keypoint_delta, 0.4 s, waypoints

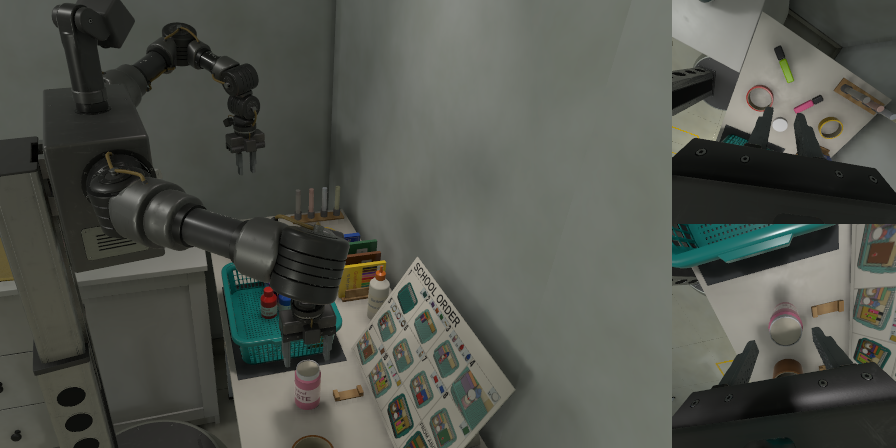R -28 833 849, 0 100 1, 96 0 27, 75. L -251 719 1540, 0 100 0, 85 0 53, 31. Base. Camera 1820, 2 51 86, 100 -4 0

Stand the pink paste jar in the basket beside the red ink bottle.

R503559502499501499499501499 L500500500 B500500500
